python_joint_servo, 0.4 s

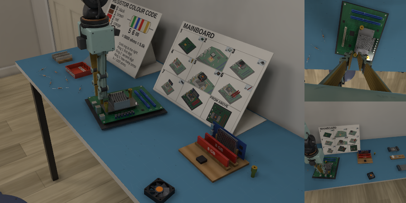R joints 25 44 133 -10 4 -7, 526 -231 91, -2 0 -100, -13 -99 1, 22. Torso joints 232. Camera 75 -1125 632, 52 68 -51, 79 -61 0
arm.servo_j([0.429, 0.768, 2.324, -0.178, 0.064, -0.126])
arm.gripper.move(0.022)
torso.move(0.232)

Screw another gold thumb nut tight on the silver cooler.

arm.servo_j([0.429, 0.768, 2.324, -0.175, 0.064, -0.124])
arm.gripper.move(0.000)
